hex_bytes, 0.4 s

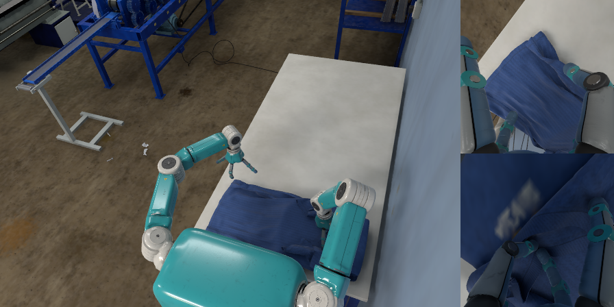R 273 1349 743, 18 98 -8, -90 20 39, 3, tips 0 -8 123, 84 0 117, 0 8 123, -90 0 114. L -104 1228 1028, 0 100 0, 39 0 92, 92, tips 0 53 124, 95 0 109, 0 -52 123, -95 0 109. Base. Camera 1425, -8 74 67, 99 11 0

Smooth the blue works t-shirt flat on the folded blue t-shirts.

7F86B782C800800800F88800800800800800800800800800800800800800800800800800800455800800800800800800800800800800800800800800800
